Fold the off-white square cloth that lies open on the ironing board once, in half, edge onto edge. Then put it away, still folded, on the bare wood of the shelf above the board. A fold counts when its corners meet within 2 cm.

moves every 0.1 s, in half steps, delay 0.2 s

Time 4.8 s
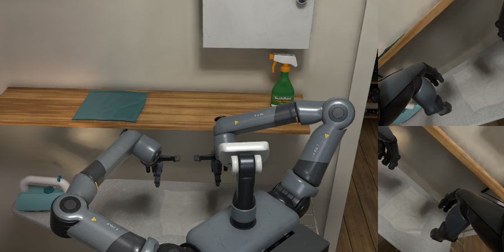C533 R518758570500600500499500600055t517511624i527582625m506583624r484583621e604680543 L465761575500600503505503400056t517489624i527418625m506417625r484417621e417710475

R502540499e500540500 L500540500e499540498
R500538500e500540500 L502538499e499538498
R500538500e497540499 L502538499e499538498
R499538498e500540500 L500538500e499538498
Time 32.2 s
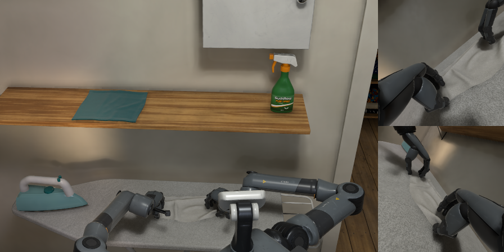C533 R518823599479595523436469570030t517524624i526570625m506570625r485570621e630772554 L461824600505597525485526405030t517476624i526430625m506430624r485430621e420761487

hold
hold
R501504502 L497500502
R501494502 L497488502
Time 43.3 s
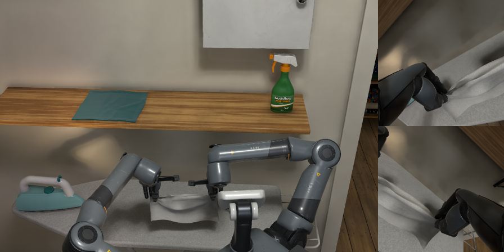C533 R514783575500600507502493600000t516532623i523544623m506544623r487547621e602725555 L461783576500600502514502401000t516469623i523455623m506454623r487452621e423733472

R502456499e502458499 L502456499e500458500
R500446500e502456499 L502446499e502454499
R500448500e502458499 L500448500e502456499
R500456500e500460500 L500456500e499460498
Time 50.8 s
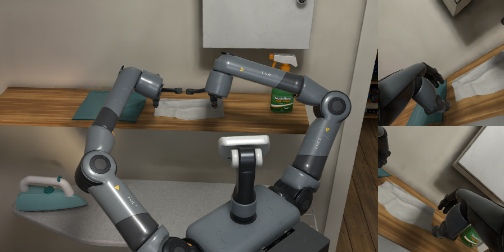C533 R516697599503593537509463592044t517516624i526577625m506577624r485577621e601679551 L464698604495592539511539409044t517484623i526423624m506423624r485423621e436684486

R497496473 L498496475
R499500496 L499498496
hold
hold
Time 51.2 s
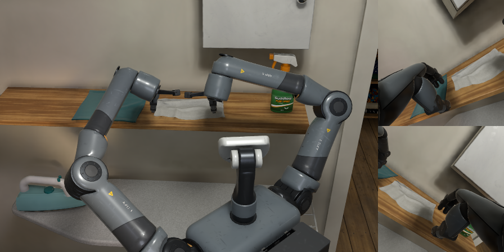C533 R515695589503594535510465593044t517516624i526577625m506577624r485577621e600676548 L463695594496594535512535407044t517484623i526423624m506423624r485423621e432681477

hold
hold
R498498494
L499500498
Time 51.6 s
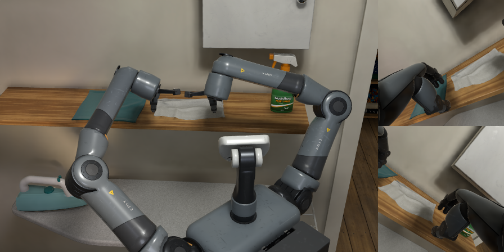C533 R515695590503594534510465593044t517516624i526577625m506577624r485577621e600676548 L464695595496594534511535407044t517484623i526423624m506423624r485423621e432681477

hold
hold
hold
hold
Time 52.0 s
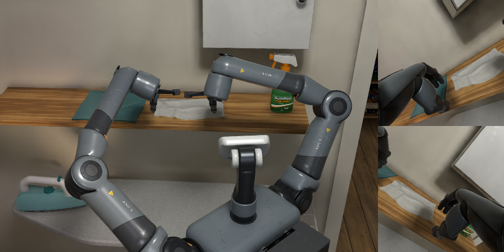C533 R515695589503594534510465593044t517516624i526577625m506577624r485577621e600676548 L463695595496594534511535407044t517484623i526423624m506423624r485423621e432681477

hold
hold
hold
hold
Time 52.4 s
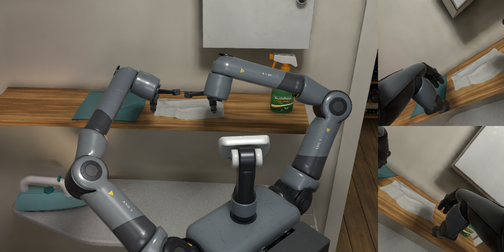C533 R515695589503594535510465593044t517516624i526577625m506577624r485577621e600676548 L463695595496594534512535407044t517484623i526423624m506423624r485423621e432681477

hold
hold
hold
hold
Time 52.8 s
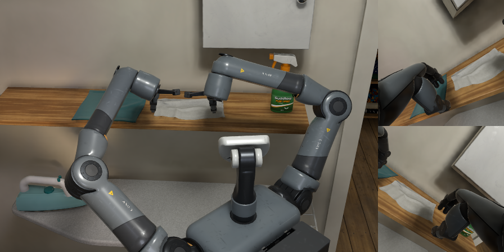C533 R515695589503594534510465593044t517516624i526577625m506577624r485577621e600676548 L463695595496594534512535407044t517484623i526423624m506423624r485423621e432681477

done
